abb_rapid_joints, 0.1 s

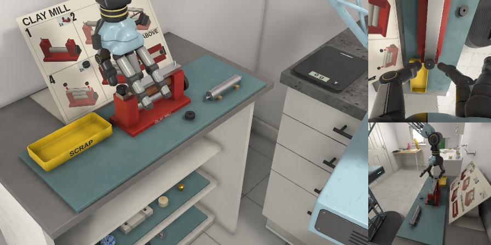R joints -39 39 -43 102 33 52 169, 716 97 153, 0 0 -100, -99 12 0, 38, tips 0 -32 176, 30 125 157, 0 30 178, -30 125 157. Torso joints 529. Camera 101 723 736, 43 -64 -63, -82 -57 1
MoveAbsJ [-39.2,39.4,-42.8,101.9,33.3,52.3,168.6], vmax, fine, tool0;
g_MoveTo 38.0;
Set_thumb [0.0,-31.7,176.2];
Set_index [30.3,124.5,156.9];
Set_middle [0.0,29.7,178.2];
Set_ring [-30.3,124.8,157.0];
Set_torso [529.3];

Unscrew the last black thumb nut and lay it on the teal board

MoveAbsJ [-39.7,39.8,-43.4,102.1,34.2,52.2,167.9], vmax, fine, tool0;
g_MoveTo 29.1;
Set_thumb [0.0,-25.7,176.1];
Set_index [30.3,124.0,157.7];
Set_middle [0.0,24.8,178.2];
Set_ring [-30.3,124.2,157.4];
